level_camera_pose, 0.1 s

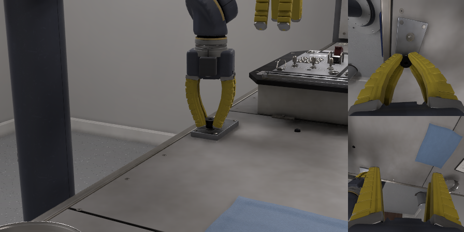R 152 73 735, 0 100 0, -33 0 -94, 110. L 74 300 998, 1 100 -3, 98 -1 -21, 11. Camera 1103, 0 27 96, 100 0 0
R538518434500600500467500406110 L519575500501600497598499479011

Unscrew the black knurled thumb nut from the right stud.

L519575500500600497598501520002
